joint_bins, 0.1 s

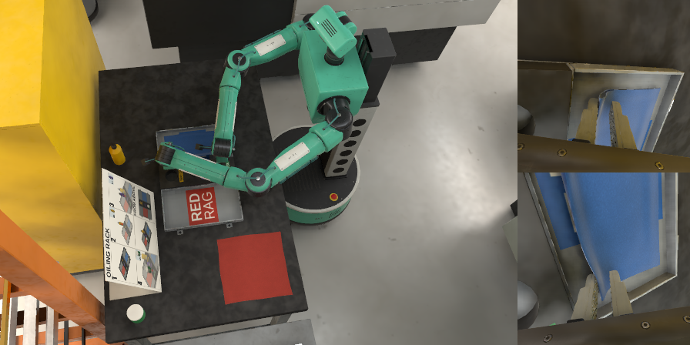R joints 93 -22 -104 55 -85 106 -104, 543 174 27, -1 -47 -89, -1 -89 47, 16. L joints 80 30 -77 60 -77 79 -154, 761 176 25, 0 -47 -88, 0 -88 47, 15. Torso joints 555. Base. Camera 643 1214 1842, -12 -44 -89, -99 16 6

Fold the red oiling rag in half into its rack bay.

129 127 129 127 128 129 128 36 129 128 128 128 128 129 128 36 128 128 128 128
